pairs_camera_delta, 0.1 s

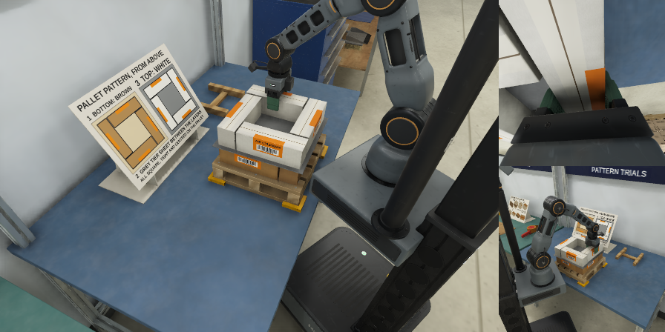R 93 -219 1073, 0 71 70, 43 -64 64, 57. Base. Camera 791, 0 -71 -70

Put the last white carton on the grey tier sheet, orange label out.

position x=+1 y=+2 z=+1 rotation rx=-0.1 ry=+0.1 rz=-0.1 grip=+19 | base forward=+0 left=+0 turn_left=+0.0
